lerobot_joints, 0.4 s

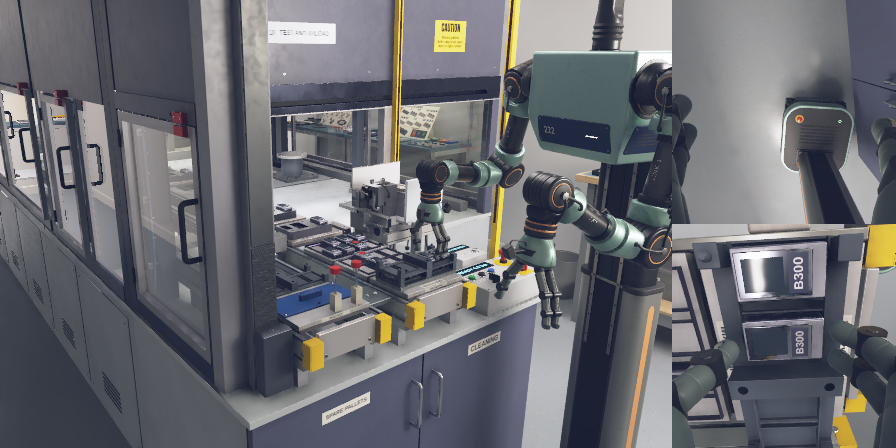R joints -20 28 123 26 -100 -90, 311 -319 236, 0 0 -100, -27 96 0, 66, tips 0 -42 145, 12 41 147, -12 41 147. L joints 2 -2 120 -3 -114 89, 427 230 310, 13 1 -99, 2 -100 0, 126, tips 0 75 145, 12 -74 147, -12 -74 147. Torso joints 931. Base. Camera 1183 1061 798, -37 -88 -29, -92 39 0
{"right_j1.pos": -19.9, "right_j2.pos": 27.7, "right_j3.pos": 123.4, "right_j4.pos": 26.2, "right_j5.pos": -99.8, "right_j6.pos": -90.4, "right_grip.pos": 53, "right_thumb_x.pos": 0.0, "right_thumb_y.pos": -42.4, "right_thumb_z.pos": 145.5, "right_index_x.pos": 11.5, "right_index_y.pos": 41.1, "right_index_z.pos": 146.6, "right_middle_x.pos": -11.5, "right_middle_y.pos": 41.0, "right_middle_z.pos": 146.7, "left_j1.pos": 2.1, "left_j2.pos": -2.5, "left_j3.pos": 119.8, "left_j4.pos": -3.0, "left_j5.pos": -114.3, "left_j6.pos": 89.4, "left_grip.pos": 100, "left_thumb_x.pos": 0.0, "left_thumb_y.pos": 75.1, "left_thumb_z.pos": 145.4, "left_index_x.pos": 11.5, "left_index_y.pos": -74.1, "left_index_z.pos": 146.5, "left_middle_x.pos": -11.5, "left_middle_y.pos": -74.1, "left_middle_z.pos": 146.5, "t1.pos": 930.8, "forward.pos": 0.0, "left.pos": 0.0, "turn_left.pos": 0.0}

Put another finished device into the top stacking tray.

{"right_j1.pos": -19.4, "right_j2.pos": 30.2, "right_j3.pos": 125.9, "right_j4.pos": 28.9, "right_j5.pos": -101.9, "right_j6.pos": -88.0, "right_grip.pos": 54, "right_thumb_x.pos": 0.0, "right_thumb_y.pos": -42.7, "right_thumb_z.pos": 145.5, "right_index_x.pos": 11.5, "right_index_y.pos": 41.1, "right_index_z.pos": 146.7, "right_middle_x.pos": -11.5, "right_middle_y.pos": 41.0, "right_middle_z.pos": 146.7, "left_j1.pos": 2.1, "left_j2.pos": -2.5, "left_j3.pos": 119.8, "left_j4.pos": -3.1, "left_j5.pos": -114.3, "left_j6.pos": 89.4, "left_grip.pos": 100, "left_thumb_x.pos": 0.0, "left_thumb_y.pos": 75.2, "left_thumb_z.pos": 145.4, "left_index_x.pos": 11.5, "left_index_y.pos": -74.1, "left_index_z.pos": 146.5, "left_middle_x.pos": -11.5, "left_middle_y.pos": -74.1, "left_middle_z.pos": 146.5, "t1.pos": 930.8, "forward.pos": 0.0, "left.pos": 0.0, "turn_left.pos": 0.0}
